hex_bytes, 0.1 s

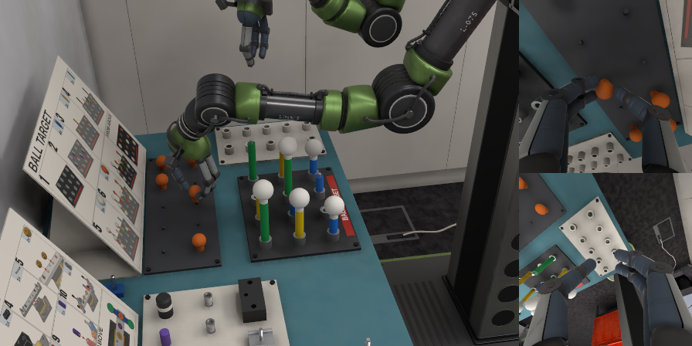R -37 637 1333, 0 100 0, 34 0 94, 26, tips 0 -22 146, 12 21 147, -12 21 147. L -166 802 1059, 0 100 0, -89 0 46, 20, tips 0 20 145, 12 -17 146, -12 -18 146. Base. Camera 843, -2 59 81, 100 4 0

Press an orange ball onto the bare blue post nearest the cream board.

800800800800800800CAD8008008008008008008008008008027FB6F3800800800FAA8007C57E48008307F28008327F0800800800
